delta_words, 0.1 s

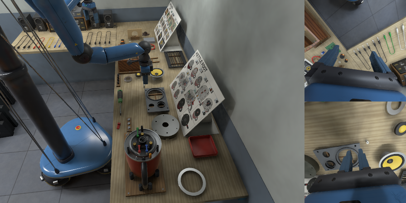R -44 741 928, 0 100 -1, -13 1 99, 22. L -450 570 1439, 0 100 0, -81 0 59, 94. Base. Camera 841, 0 70 71, 100 0 0

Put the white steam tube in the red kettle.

R left 2 down 31 away 37 ccw 3 L right 0 B500500500
